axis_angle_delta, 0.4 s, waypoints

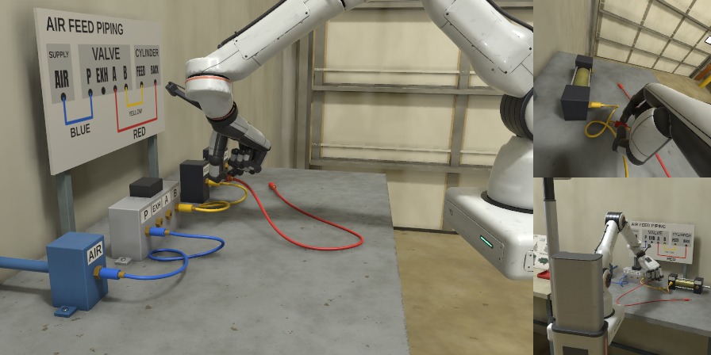R 651 -216 929, 18 -18 -97, -65 -76 2, 0, tips 25 53 154, 27 82 156, 9 64 89, -14 60 80, -31 60 72. Camera 588 891 1232, -2 -97 -26, -100 2 1

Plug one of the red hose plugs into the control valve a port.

position: 1.2 12.1 -0.3; rotation: -0.40 0.08 0.91 19.8; thumb: 0.1 1.4 -0.7; index: 0.2 -1.3 -0.7; middle: 0.0 0.0 0.0; ring: 0.0 0.0 0.0; little: 0.1 -0.1 0.1
